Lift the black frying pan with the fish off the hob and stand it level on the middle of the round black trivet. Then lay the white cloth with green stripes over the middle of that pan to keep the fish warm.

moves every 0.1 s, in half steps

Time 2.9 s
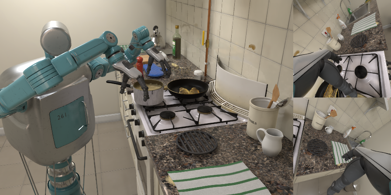C525 R480607490500600500584500446096t515488623i521606624m504606625e414571446 L505618578500600500416500554096t515512623i521394624m504394625e462615642

hold
R500496500 L500496500
R499488502e497488503 L500488500e501492498
R497478501e494476504 L497478501e500482500
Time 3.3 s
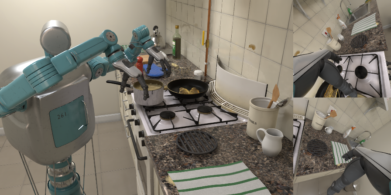C525 R480605490500600500584500446096t515488623i521606624m504606625e414570446 L505616578500600500416500554096t515512623i521394624m504394625e462615642

R497468501e491466505 L497468501e497470501
R498460499e491460507 L497460501e497460503
R500450500e489454511 L500450500e497450503
R499446502e489454511 L500446500e497446501
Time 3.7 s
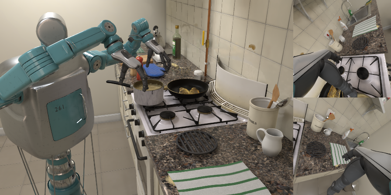C525 R480595490500600500584500446096t515488623i521606624m504606625e412562448 L505607578500600500416500554096t515512623i521394624m504394625e462606643

R499448502e490454509 L500448500e497448503
R500452500e490452509 L500452500e494448504
R501456498e491454507 L500456500e494450504
R500456500e491456505 L500458500e494452504
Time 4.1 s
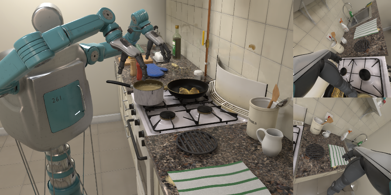C525 R480585490500600500584500446096t515488623i521606624m504606625e410551450 L505597578500600500416500554096t515512623i521394624m504394625e461594643

R500454500e491454507 L500452500e494448504
R500456500e493456508 L500456500e494450504
R500460500e493460506 L500460500e494456504
R501460498e494462504 L501460498e494456504
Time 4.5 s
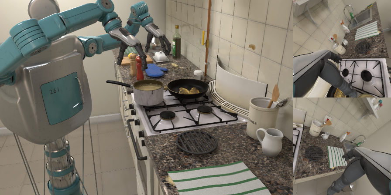C525 R480576490500600500584500446096t515488623i521606624m504606625e408542451 L505587578500600500416500554096t515512623i521394624m504394625e460584644

R501462498e494460504 L501460498e494454504
R500460500e494458504 L500460500e494454504
R500458500e496458505 L500460500e494454504
R502456501e495456507 L502456501e495452502
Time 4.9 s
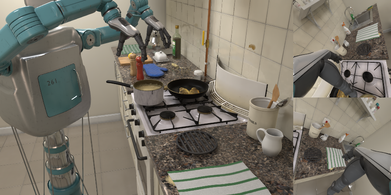C525 R480567490500600500584500446096t515488623i521606624m504606625e407533453 L505579578500600500416500554096t515512623i521394624m504394625e459573644

R502458501e496458505 L502458501e495454502
R500458500e496456505 L500456500e495452502
R501456498e494456504 L501456498e495450502
R501458498e496458505 L501458498e497452503
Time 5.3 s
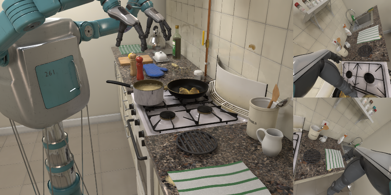C525 R480558490500600500584500446096t515488623i521606624m504606625e406524454 L505569578500600500416500554096t515512623i521394624m504394625e458563645

R500462500e497460503 L500462500e497456503
R502466501e497462501 L502466501e497464501
R502474501e498468499 L502474501e500474500
R501486498e498480499 L501484498e500486500
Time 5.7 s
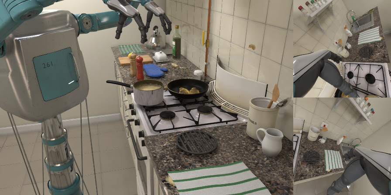C525 R480551490500600500584500446096t515488623i521606624m504606625e405516454 L505563578500600500416500554096t515512623i521394624m504394625e458555645

hold
hold
hold
hold
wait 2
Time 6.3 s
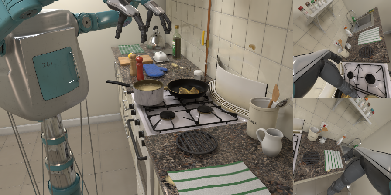C525 R480551490500600500584500446096t515488623i521606624m504606625e405515454 L505563578500600500416500554096t515512623i521394624m504394625e458554645

L505504498496498500500
L514512492488492502500
L524524488477484504500
L536536486467474507500e494554498
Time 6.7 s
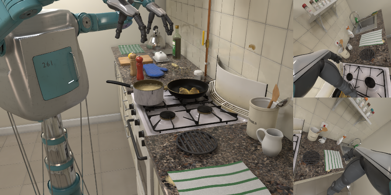C525 R480551490500600500584500446096t515488623i521606624m504606625e405515454 L508565576499600491413503549096t515512623i521394624m504394625e458559644

L548548487458466509500e486568499
L555560496451456511500e475582497
L560572511444448512500e464596494
L560586532442440516500e446602496
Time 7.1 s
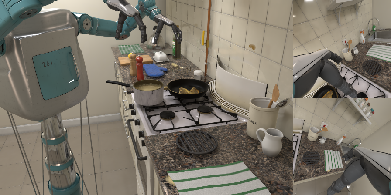C525 R480551490500600500584500446096t515488623i521606624m504606625e405515454 L519577574499590457402508518096t515512623i521394624m504394625e453576644

L554598560442432516500e426600497
L543610588445424515500e406592498
L526618613450422513500e389580497
L504620637457422511500e379566496
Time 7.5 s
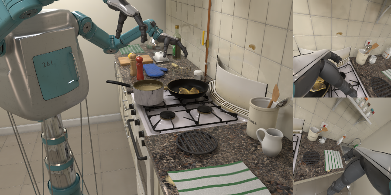C525 R480551490500600500584500446096t515488623i521606624m504606625e405515454 L529596587517570431404495472096t515512623i521394624m504394625e435595643

L479618651465422508500e373548495
L457608657474426505500e376532494
L440592653481436503500e383516491
L431572638487446501500e397506488
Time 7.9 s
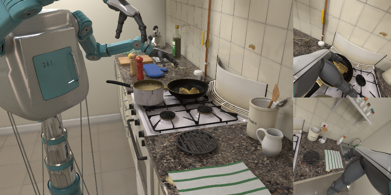C525 R480551490500600500584500446096t515488623i521606624m504606625e405515454 L523621622555554436436478426096t515512623i521394624m504394625e409602642

L433554616494454500500e415498488
L443538589498466499500e435496490
L460524559500478500500e458496492
L478512530500488500500e478498496
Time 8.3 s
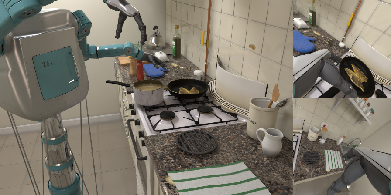C525 R480551490500600500584500446096t515488623i521606624m504606625e405515454 L512629643570551451457475413096t515512623i521394624m504394625e394601640

Le494500500
hold
hold
hold
hold
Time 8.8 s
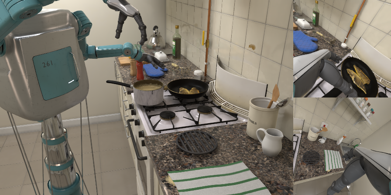C525 R480551490500600500584500446096t515488623i521606624m504606625e405515454 L511630644571551452459475412096t515512623i521394624m504394625e393601640

L503512499t500498501i500502501m500502500
L504524500t500493501i500507501m500508500
L505530498t500489501i500511501m500512500
L503530497t500487500i500513500m500512500
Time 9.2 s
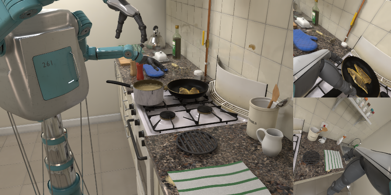C525 R480551490500600500584500446096t515488623i521606624m504606625e405515454 L511634644571551452459475412088t515505624i521402626m504402625e394603639

L503530497500502500500t500488500i500511500m500512500
L503530499t500488500i500511500m500512500
L503530497t500493500i500511500m500512500
L502532494t500494500i500504500m500505500
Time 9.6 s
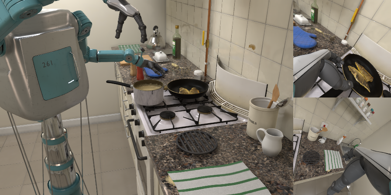C525 R480551490500600500584500446096t515488623i521606624m504606625e405515454 L512639643571551451458475413061t515492624i521416626m504415625e395605637

L501534492t500496500i500504500m500504500
L500534489t500496500
L498534488t500498500
L498534488t500491499i500507499m500504499
